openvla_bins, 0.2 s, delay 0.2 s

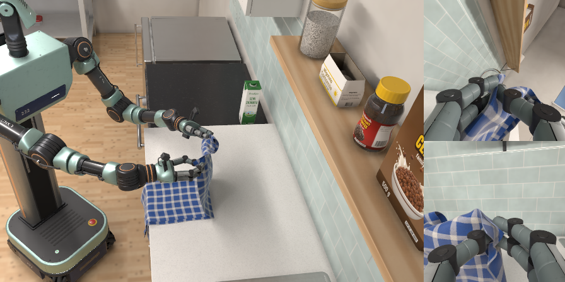R -43 83 1395, 95 -13 27, 29 67 -68, 0, tips 0 -7 146, 12 6 148, -12 5 147. L -17 -17 1542, 61 29 -73, -71 -21 -68, 0, tips 0 7 146, 12 -3 148, -12 -4 146. Camera 2194, 9 -73 -68

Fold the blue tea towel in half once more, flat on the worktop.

123 130 127 130 123 124 0 128 128 128 128 128 128 128 128 128 117 129 128 127 132 132 0 128 128 128 128 128 128 128 128 128
